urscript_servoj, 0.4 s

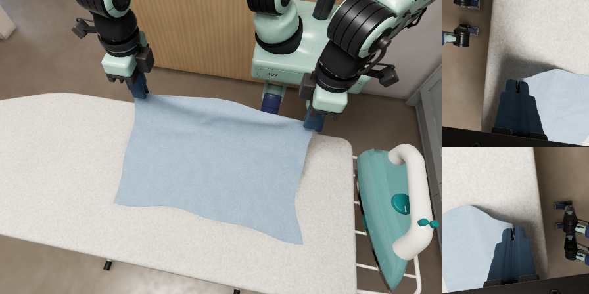R joints 20 13 4 75 -17 78 -106, 360 -408 993, 1 0 -100, -100 1 -1, 2. L joints -35 31 4 77 -24 79 -48, 365 -37 994, 0 0 -100, 100 -1 0, 2. Torso joints 269. Camera 724 -158 1467, -48 -9 -87, -20 98 1
servoj([0.3520, 0.2194, 0.0611, 1.3079, -0.3021, 1.3591, -1.8560]) # right
rq_move(249) # right
servoj([-0.6109, 0.5353, 0.0707, 1.3400, -0.4161, 1.3785, -0.8327]) # left
rq_move(249) # left
set_torso([0.269])

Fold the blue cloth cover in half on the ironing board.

servoj([0.3465, 0.2164, 0.0631, 1.2826, -0.3033, 1.3903, -1.8571]) # right
rq_move(255) # right
servoj([-0.6180, 0.5320, 0.0737, 1.3180, -0.4144, 1.4073, -0.8340]) # left
rq_move(254) # left
